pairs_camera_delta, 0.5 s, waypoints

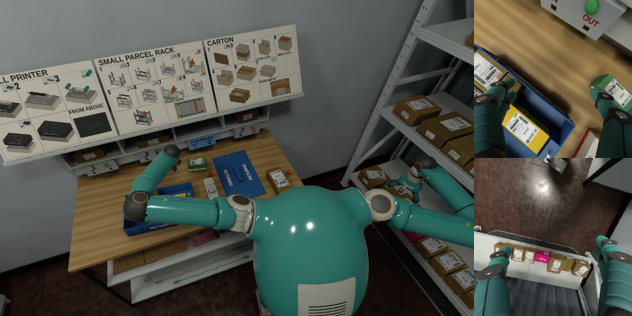R 750 182 1168, 3 67 74, -59 -58 56, 126, tips 0 -75 146, 12 74 147, -12 74 147. L -335 68 1224, -30 37 88, 65 -60 47, 118, tips 0 68 146, 12 -66 147, -12 -67 147. Base. Camera 1084, -3 -67 -74

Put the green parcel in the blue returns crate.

R: position x=+0 y=+0 z=+0 index index_x=+0 index_y=+0 index_z=+0 middle middle_x=+0 middle_y=+0 middle_z=+0 | L: position x=+91 y=-48 z=+86 rotation rx=+1.4 ry=+23.2 rz=+25.2 grip=-1 thumb thumb_x=+0 thumb_y=+0 thumb_z=+0 index index_x=+0 index_y=+0 index_z=+0 middle middle_x=+0 middle_y=+0 middle_z=+0
